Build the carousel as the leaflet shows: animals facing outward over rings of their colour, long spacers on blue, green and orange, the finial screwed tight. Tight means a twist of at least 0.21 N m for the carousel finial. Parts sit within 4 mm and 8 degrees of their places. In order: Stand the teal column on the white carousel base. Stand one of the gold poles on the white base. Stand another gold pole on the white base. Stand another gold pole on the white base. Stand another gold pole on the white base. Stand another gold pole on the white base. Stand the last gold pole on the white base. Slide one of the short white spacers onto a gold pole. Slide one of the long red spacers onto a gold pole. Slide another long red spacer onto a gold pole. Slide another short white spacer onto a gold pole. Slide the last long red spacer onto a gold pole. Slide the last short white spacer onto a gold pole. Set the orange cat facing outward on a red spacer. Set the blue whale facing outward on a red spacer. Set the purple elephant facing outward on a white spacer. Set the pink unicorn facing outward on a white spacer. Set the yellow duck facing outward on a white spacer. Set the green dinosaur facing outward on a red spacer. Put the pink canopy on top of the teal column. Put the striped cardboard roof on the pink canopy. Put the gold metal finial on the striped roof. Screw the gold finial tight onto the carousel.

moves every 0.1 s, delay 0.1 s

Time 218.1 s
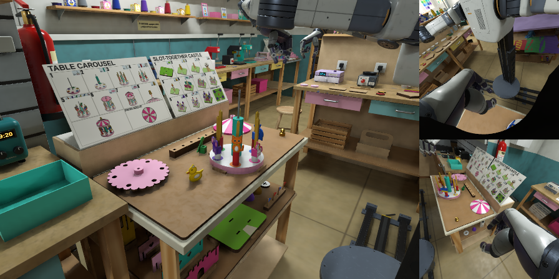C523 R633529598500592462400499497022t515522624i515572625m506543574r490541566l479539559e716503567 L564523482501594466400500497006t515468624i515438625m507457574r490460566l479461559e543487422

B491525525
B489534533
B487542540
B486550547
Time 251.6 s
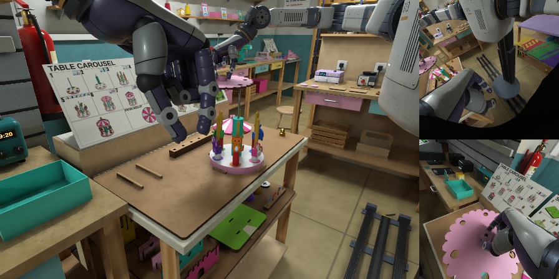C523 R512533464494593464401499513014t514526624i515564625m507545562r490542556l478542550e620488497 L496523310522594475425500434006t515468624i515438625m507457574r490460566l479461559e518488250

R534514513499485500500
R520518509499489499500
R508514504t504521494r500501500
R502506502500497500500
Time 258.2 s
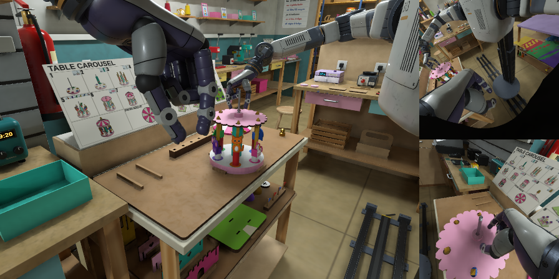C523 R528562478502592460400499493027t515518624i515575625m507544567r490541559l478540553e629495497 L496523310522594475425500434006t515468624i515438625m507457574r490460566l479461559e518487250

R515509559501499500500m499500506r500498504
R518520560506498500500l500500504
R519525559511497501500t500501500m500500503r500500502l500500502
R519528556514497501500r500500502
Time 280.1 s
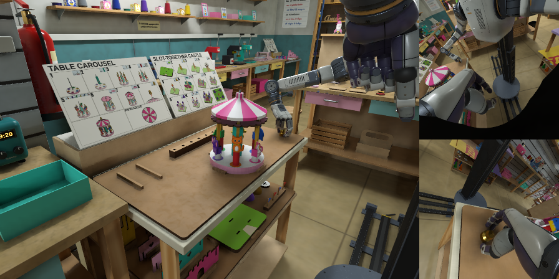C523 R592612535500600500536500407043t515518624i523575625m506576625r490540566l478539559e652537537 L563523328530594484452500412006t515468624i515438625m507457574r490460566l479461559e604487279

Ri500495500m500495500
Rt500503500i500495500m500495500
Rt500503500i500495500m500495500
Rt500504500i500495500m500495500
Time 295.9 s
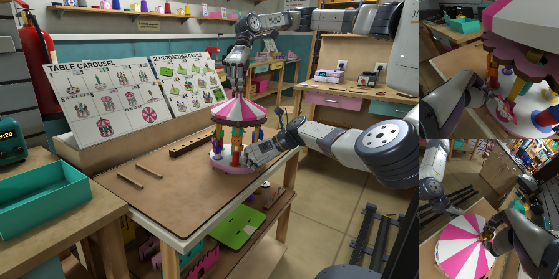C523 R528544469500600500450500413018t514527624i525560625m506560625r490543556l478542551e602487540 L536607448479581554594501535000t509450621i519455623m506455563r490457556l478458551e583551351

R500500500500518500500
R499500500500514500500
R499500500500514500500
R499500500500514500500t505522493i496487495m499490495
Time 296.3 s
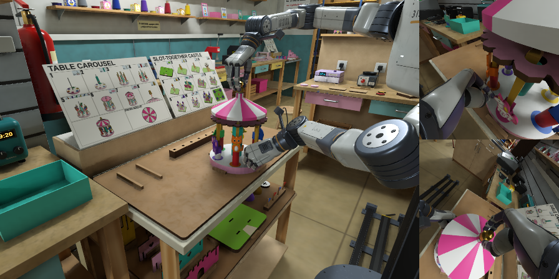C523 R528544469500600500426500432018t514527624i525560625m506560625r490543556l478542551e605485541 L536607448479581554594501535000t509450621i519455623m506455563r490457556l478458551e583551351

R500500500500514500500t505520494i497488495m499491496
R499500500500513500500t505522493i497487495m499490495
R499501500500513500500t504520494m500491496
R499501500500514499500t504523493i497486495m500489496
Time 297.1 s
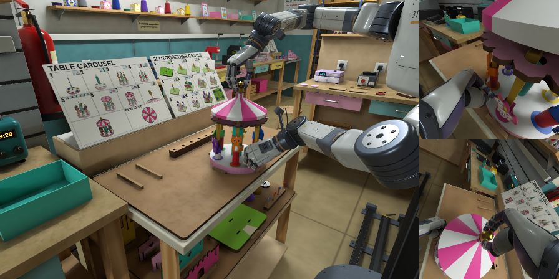C523 R528544470500600500407500465018t514526624i525560625m506559625r490543556l478542551e605485541 L536607448479581554594501535000t509450621i519455623m506455563r490457556l478458551e583551351

R499501500500516500500t505530489i497483493m499487493e494510498
R499500499500516500500
R499501499500518499500m499487494e489510494
R499501499500532499500m500488494
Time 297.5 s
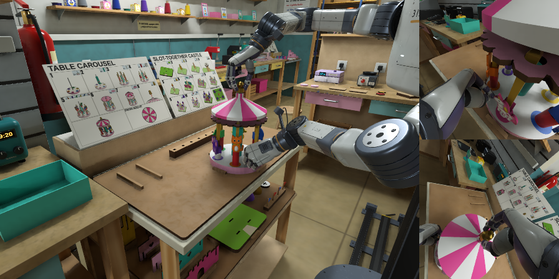C523 R528544470499600499401499485018t514527624i525560625m505559625r490543556l478542551e602488540 L536607448479581554593501535000t509450621i519455623m506455563r490457556l478458551e583550351

R500501500500547499500
R499501499500551500500
R499501499501544500500
R499501499501527499500e477496481
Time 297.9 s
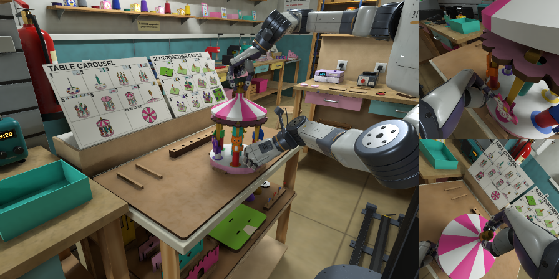C523 R528544470499600499407500536018t514527624i525560625m506559625r490543556l478542551e593490534 L536607448479581554593501535000t509450621i519455623m506455563r490457556l478458551e583551351

R499501499501512499500
hold
hold
R499501499500499499500t506524493i497486495m500490496
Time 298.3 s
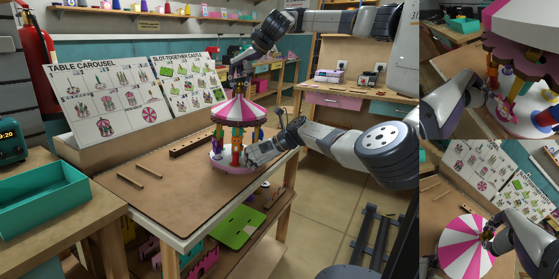C523 R528544470499600500418499557018t514527624i525560625m506559625r490543556l478542551e587489529 L536607448479581554593501535000t509450621i519455623m506455563r490457556l478458551e583551351

R499501499500495499500t502509498i499495498m500496498
R499501499500484499500t500499500i500501500m500501500
R499501499500471499500t500497500i500503500m500503500
R499501499500455500500t499495500i500504500m500505500
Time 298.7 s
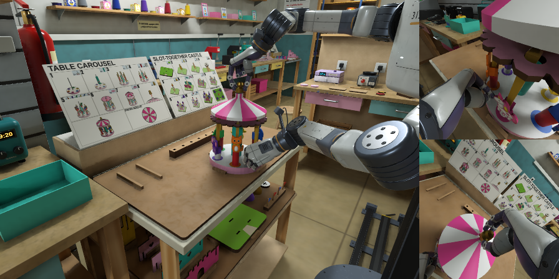C523 R528544470500600500412500547021t514525624i525562626m506561625r490543556l478542551e589489531 L536607448479581554594501535000t509450621i519455623m506455563r490457556l478458551e583551351

R500501499500445500500t500492500i500511500m500512500r500500503l501498502e539503527
R500501500500444500500t501496500i499511500m500512500r500498506l501498505e536497522
R499500501499448500500t501500500i499507500r500498504l500499504
R499501500499452500500i499501500m500502500r500498505l500499503
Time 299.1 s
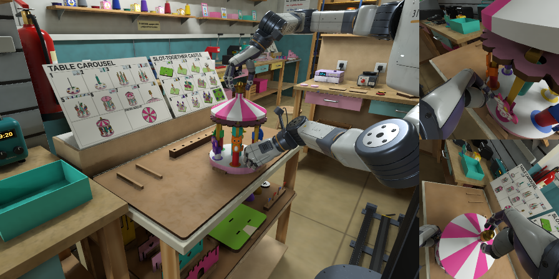C523 R528545469500600501402501480039t514519624i525572626m506572625r490542560l479540554e601490539 L536607448479581554593501535000t509449621i519455623m506455563r490457556l478458551e583550351

R498500500499454501500m500499500r500499504l500500502 L499506499t507493498
R498501501499456501500m500498500r500499505
R498500501499455500500r500500502l500500502e494501497
R499501500499454500500r500500502
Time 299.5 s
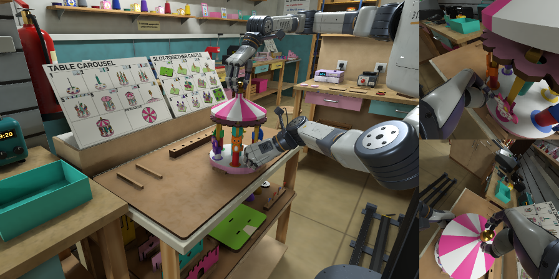C523 R528544469500600500431500428036t514521624i524572626m506572625r490540565l478539557e605490542 L536607448479581554593501535000t509449621i519455623m506455563r490457556l478458551e583551351

R499501500500452500500l500500502e479502488
R499502500500447500500
R499500500500441500500e462504474
R499501500500438500500l501500501
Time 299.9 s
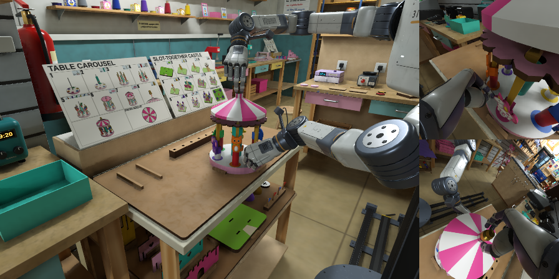C523 R528544469499600500490500401036t515521624i524572626m506572625r490541566l478539559e598491537 L536607448479581554593501536000t509449621i519455623m506455563r490457556l478458551e583551351

R499501500500437500500
R499501500501437500500e457500460
R500501500501437500500
R499500500502438500500e466495458
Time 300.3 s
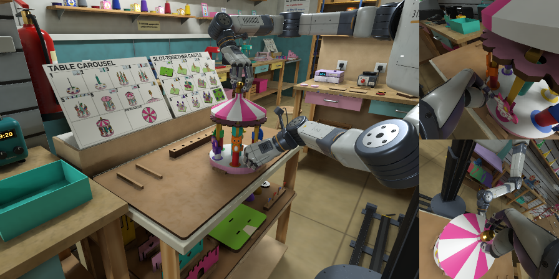C523 R528544469499600499566500425036t515521624i524572626m506572625r490541566l479539559e582493525 L536607448479581554593501536000t509450621i519455623m506455563r490457556l478458551e583551351

R500502501502440500500e471486461
R499501501502446500500e479476467
R499500502502457500500e487474476
R499500502502475500500
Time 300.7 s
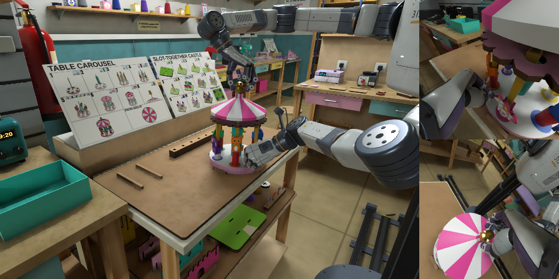C523 R528545469499600499599500483036t514521624i524572626m506572625r490541566l479539559e571488511 L536607448479581554593501535000t509449621i519455623m506455563r490457556l478458551e583551351

R499500502501490500500
hold
hold
hold
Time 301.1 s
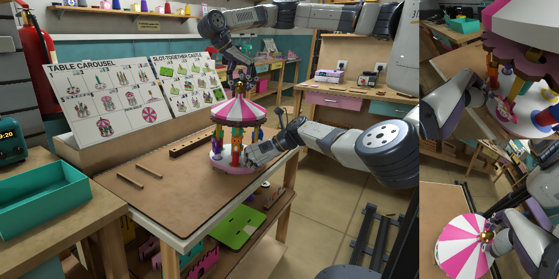C523 R528544469499600500600501505036t514521624i524572626m506572625r490541566l479539559e569485507 L536607448479581554593501535000t509449621i519455623m506455563r490457556l478458551e583551351

hold
hold
R498502501
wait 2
R498501500
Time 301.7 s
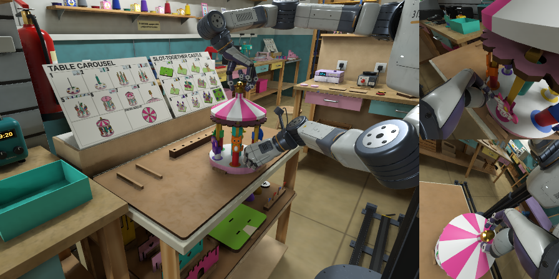C523 R528545470499600500600501505036t514521624i524572626m506572625r490541566l479539559e569485507 L536607448479581554593501535000t509449621i519455623m506455563r490457556l478458551e583551351

hold
hold
Rt501504500i500494500m500495500
hold
R499500500t500504500i500494500
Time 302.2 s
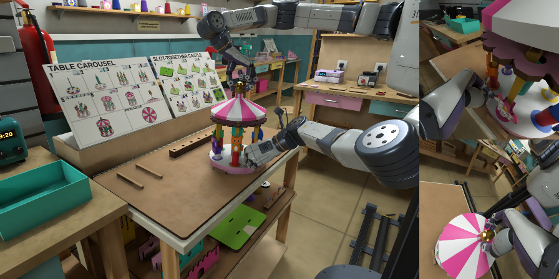C523 R528545469499600500600501505032t515523624i524569626m506570625r490541566l479539559e569485507 L536607448479581554593501535000t509449621i519455623m506455563r490457556l478458551e583551351

Rt500504500i500494500m500495500
Ri500494500m500495500
Rt500504500i500494500
R499500500500502500500t500498500i499499499m500495500
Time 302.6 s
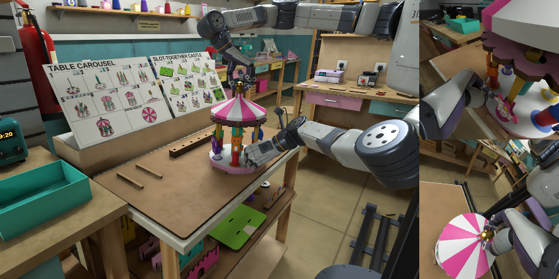C523 R528544469499600500600501505023t515526624i524563626m506564625r490541566l479539559e569485507 L536607448479581554593501535000t509449621i519455623m506455563r490457556l478458551e583551351

R499500500500513500500t500506499i499496499m500498499
R498501500500528500500t501518495i498490497m500493497r500500497l500500498e506502511
R498501500500544499500t503530490i498485495m499489494
R498501500499555500500t504531488i497484494m499486493r500500497l501500497e521501531
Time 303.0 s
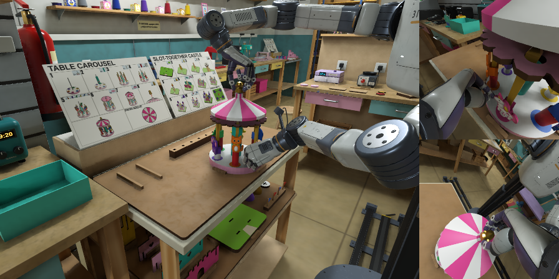C523 R528544469499600500598501482020t514527624i524561626m506563625r490541565l479539558e570485509 L536607448479581554593501535000t509449621i519455623m506455563r490457556l478458551e583551351

R499501500499561500500t504531488i497483493m499485493r500500497l501501497
R499500500499562500500t504528490i497485495m500487495r500500497e533499541
R499500500499562499500t504530489i497483494m500485494r500500497l500500498
R498500500499561500500t505530488i496484494r500500497l500500498e541496539
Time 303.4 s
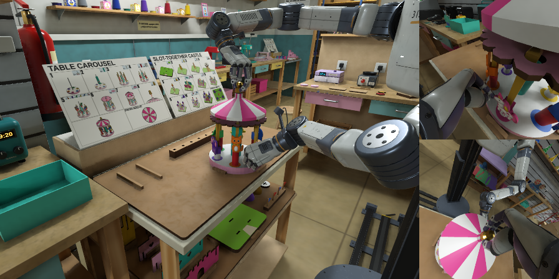C523 R528544469500600500556501417018t513528624i525560626m506563625r490540561l479540555e580486522 L536607448479581554593501535000t509449621i519455623m506455563r490457556l478458551e583551351

R498500501500562500500t506531488l500500498
R498500501500561501500r500501497l500501498
R498500501499555501500e536488523
R499500501499548501500
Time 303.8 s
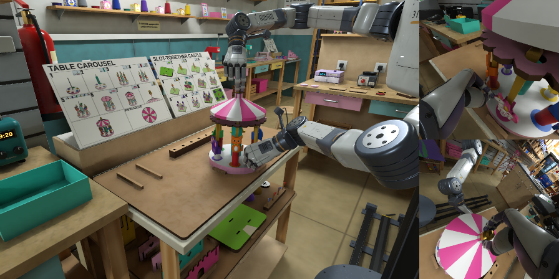C523 R528544469500600501479501402019t514528624i524560626m507563625r490541558l479541553e595484535 L536607448479581554594501535000t509449621i519455623m506455563r490457556l478458551e583551351

R499501501500544500500t506531488r500501498l500501498
R499501501500540500500
R499501501500539500500
R499501501500537500500t506531488m498484493r499501499e505500503
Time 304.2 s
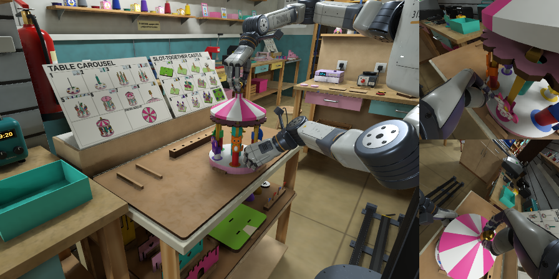C523 R528544469500600500434500425018t514528624i524560626m507563625r490542556l478542551e603479540 L536607448479581554594501535000t509449621i519455623m506455563r490457556l478458551e583551351

R499501501500531500500e501507502
R499501501500524500500e498512501
R499500501500518500500t506529489i497485494m499486493r500501500
R499501501500516500500t505522493i498488496m500490495e496509499
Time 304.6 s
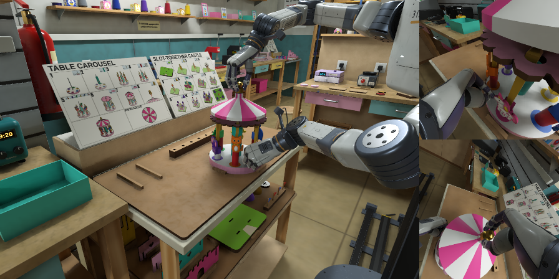C523 R528544469500600500409500458018t515528624i524560626m506562625r490542556l478542551e604481540 L536607448479581554594501535000t509449621i519455623m506455563r490457556l478458551e583551351

R499501500500515500500t504522493
R499500500500515500500e494507497
R498500500500515500500t503524492m499489495e494507498
R498500500500516500500t503522493m499490496
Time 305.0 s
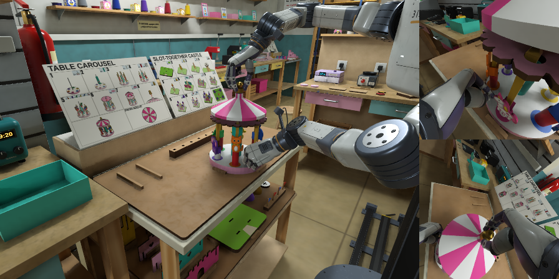C523 R528544469499600500402499480019t516528624i524561626m506562625r490543556l478542551e603483540 L536607448479581554593501535000t509449621i519455623m506455563r490457556l478458551e583551351

R498500500500517500500e491508496
R499500500501519500500
R499501500500520500500t502523492
R499501500500520499500t502522493
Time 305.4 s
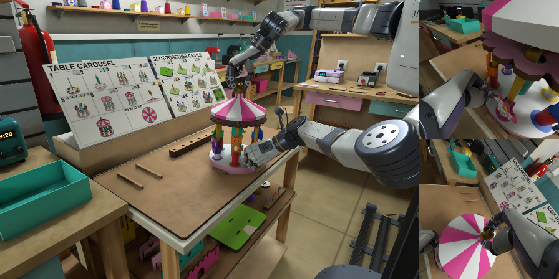C523 R528544469499600500400499504019t516528624i524561626m506562625r490543556l478542551e600486538 L536607448479581554593501535000t509449621i519455623m506455563r490457556l478458551e583551351

R499500500500520499500t503523492
R499500500500520499500t503524492i497487495m500489495
R499501501500525500500t503522493i497488496m500490496
R499501501500531500500t503523492m500489495
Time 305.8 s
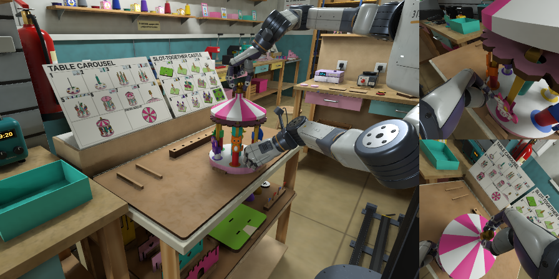C523 R528544469500600499405500530019t515528624i524561626m506562625r490543556l478542551e594486535 L536607448479581554593501535000t509449621i519455623m506455563r490457556l478458551e583551351

R499501500501526499500t503524492i498487495
Rt502522493i498488496m500490496
Rt502523492i498487495
R499500501500500500500
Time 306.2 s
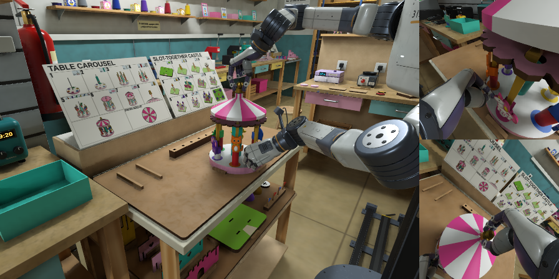C523 R527544469500600500417500555019t515528624i524560626m506562625r490543556l478542551e587486529 L536607448479581554594501535000t509449621i519455623m506455563r490457556l478458551e583551351

Rt503522493i498488496
Rt502515496i498492498m499493497
R499501500500499500500t500504499i499498499m500498499
R499501500500494500500t500499500i500502500m500502500
R499501500500482500500t500497500i500504500m500504500e514499512
R499501500500468500500t500494500i500509500m500507500r500499501l500500501
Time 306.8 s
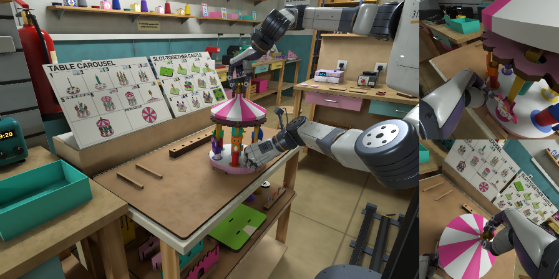C523 R527544470499600500416499555020t515527624i524561626m506563625r490543556l478542551e588486530 L536607448479581554594501535000t509449621i519455623m506455563r490457556l478458551e583551351

R499500501500454500500t500492500i499511500m500509500r500498504l500499504
R500501501500445500500i499508500m500506500r500499503l501497504e538502525
R500500501499446500500t500499500i500503500r500498506l500499504
R499500500499450500500t500502500r500499504e523499513
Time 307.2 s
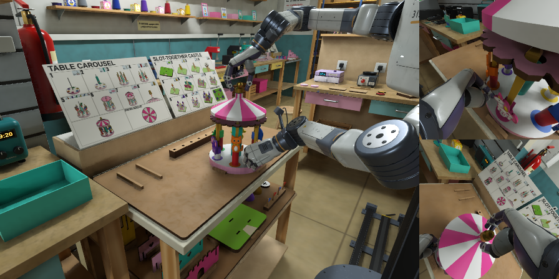C523 R527544469500600501401500512036t515520624i524571626m506571625r490542558l478541553e599487538 L536607448479581554594501535000t509449621i519455623m506455563r490457556l478458551e583551351

R498500500499454500500r500500504l500500502
R498501500499455501500r500501503
R499501500499457501500r500500502l500500502
R498500500499457500500r500500502l500500502
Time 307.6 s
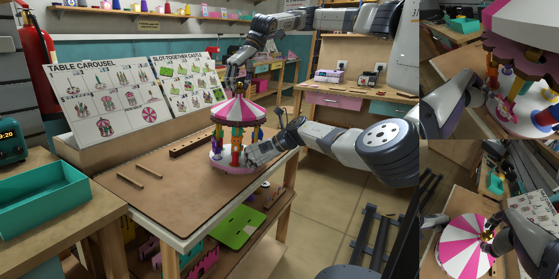C523 R528544469500600501418501442036t515521624i524572626m506572625r490541564l478540556e605487541 L536607448479581554593501535000t509449621i519455623m506455563r490457556l478458551e583550351

R498500500500455500500
R499501500500454500500r500499501
R500501500500448500500l501500501
R500501499500443500500
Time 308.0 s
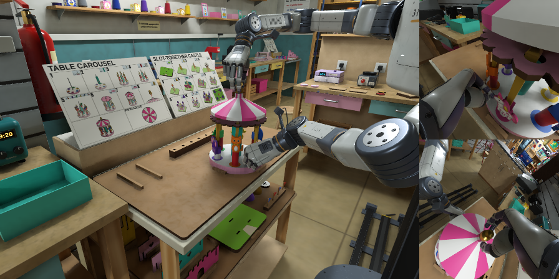C523 R528544469500600501463500407036t515521624i524572626m506572625r490541566l478540558e600490539 L536607448479581554593501536000t509449621i519455623m506455563r490457556l478458551e583550351

R499501499500439500500
R499501499500439500500l500499501
R499501500500438500500e457501460
R499501500501438500500
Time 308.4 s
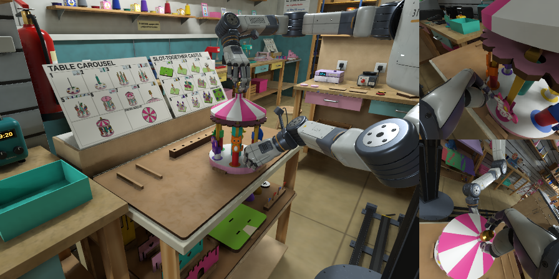C523 R528544469499600500539500408036t515521624i524572626m506572625r490540566l479539559e586493528 L536607448479581554593501536000t509449621i519455623m506455563r490457556l478458551e583550351

R499501501502438500500e466495458
R499501501502438500500e471487460
R499501501502445500500e478476466
R499500501502456500500e487472475
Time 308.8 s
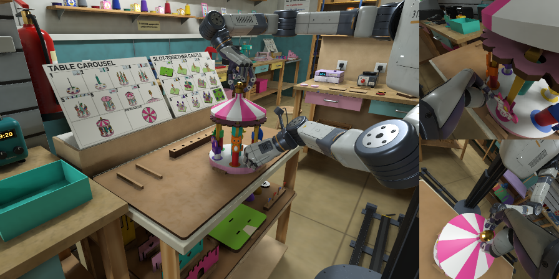C523 R528545469499600498594500465036t515521624i524572626m506572625r490540566l478539560e573492514 L536607448479581554593501535000t509449621i519455623m506455563r490457556l478458551e583551351

R499500502502474500500
R499500502501488500500
hold
hold
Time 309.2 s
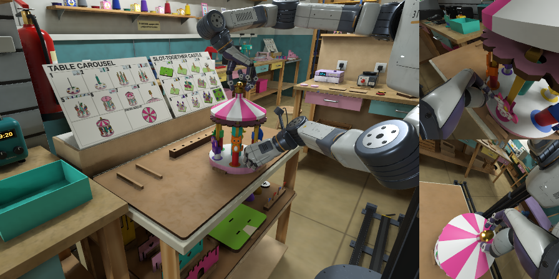C523 R528544469500600500600500505036t515521624i524572626m506572625r490540566l478539560e569485507 L536607448479581554594501535000t509449621i519455623m506455563r490457556l478458551e583551351

hold
R499501500t500505500i500493499m500495500
hold
R499501501i499493500m500495500
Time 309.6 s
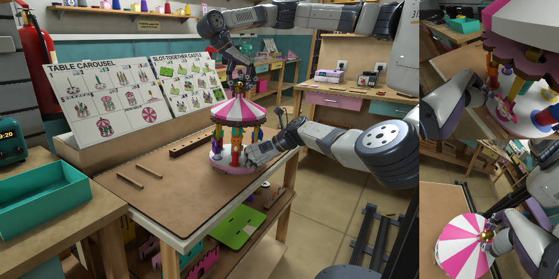C523 R528544469500600500600500506032t515523624i524569626m506570625r490540566l478539560e569485507 L536607448479581554594501535000t509449621i519455623m506455563r490457556l478458551e583551351

Rt499504500i499495500m500495500
Rt499504500i500495500m500495500
Rt500499500i500494500m500495500
R499501500500501500500t500499500i500499500m500495500
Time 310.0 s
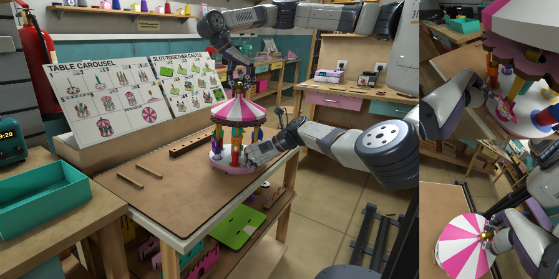C523 R528544469500600500600500505023t515526625i524563626m506564626r490540566l478539560e569485507 L536607448479581554593501535000t509449621i519455623m506455563r490457556l478458551e583551351

R498501500500512500500t501511497i499495498m500496498r500501499l501500499
R498501500500526500500t502525492i498491496m500491495r500500497l501500497
R498501500500543500500t504534487i497485494m499487493e512502520
R499501500499554500500t504531488r500500497
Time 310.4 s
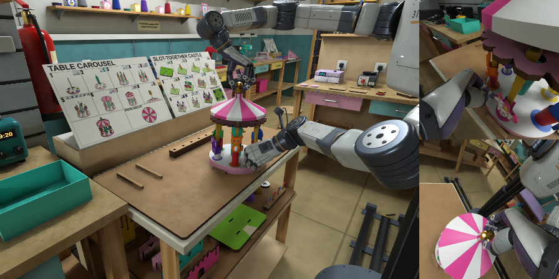C523 R528545469499600500599501484019t514528624i524562625m506563625r490540564l479539558e570486509 L536607448479581554594501535000t509449621i519455623m506455563r490457556l478458551e583551351

R499500500499560500500r500500497l501501497
R499501500499562500500i498484494r500500497e533501541
R499501500499562499500r500500497
R498500500499562500500t504529489m500486494r500500497l500500498
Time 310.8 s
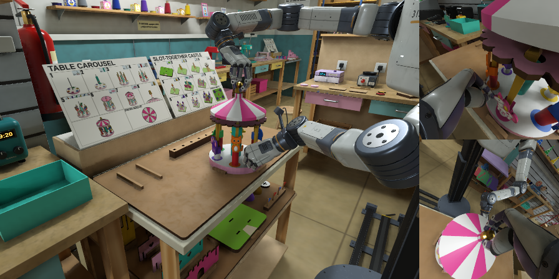C523 R528545469499600500566501425018t514529624i524562625m505563625r490540561l479540555e579487521 L536607448479581554593501535000t509449621i519455623m506455563r490457556l478458551e583551351

R498500500499562500500e544495537
R498500500500561500500r500501497l500500498
R499500500499555500500e536486523
R499501501499549501500
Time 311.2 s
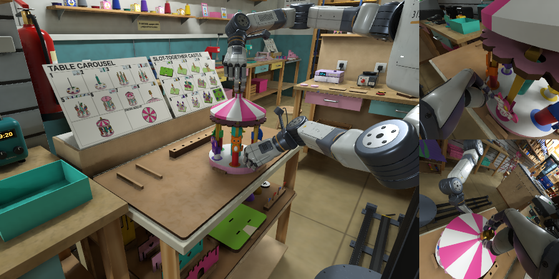C523 R528545469501600501480501402018t514530624i525562625m505562625r491540558l479540553e595485535 L536607448479581554593501535000t509449621i519455623m506455563r490457556l478458551e583551351

R498501501500544501500r499501499l500501499
R498501501500542500500e514484505
R499501501500540499500e508487502
R499501501500538499500i496484494r500502499l500501499e504499502
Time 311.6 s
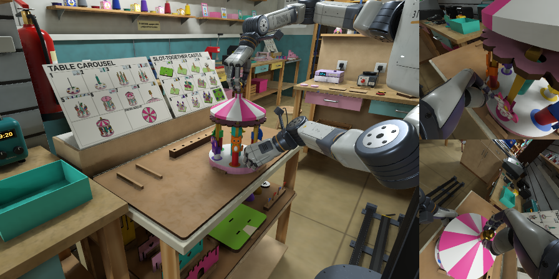C523 R528545469500600500430500429018t514530624i525562625m505562625r490541557l479541552e603479540 L536607448479581554594501535000t509449621i519455623m506455563r490457556l478458551e583551351

R498501501500532500500
R498501501500524500500e498510501
R498501501500518500500
R498501501500516500500e497508500
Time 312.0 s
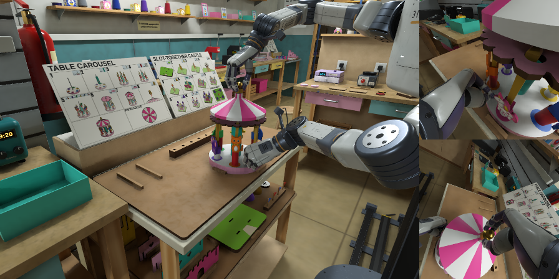C523 R528545469500600500408500461018t515530624i524562625m505562625r490543556l478541551e604480540 L536607448479581554594501535000t509449621i519455623m506455563r490457556l478458551e583551351

R498501501500516500500e496507499
R499501501500515500500
R498501501500515500500e494507498
R498501501500515500500e492509496
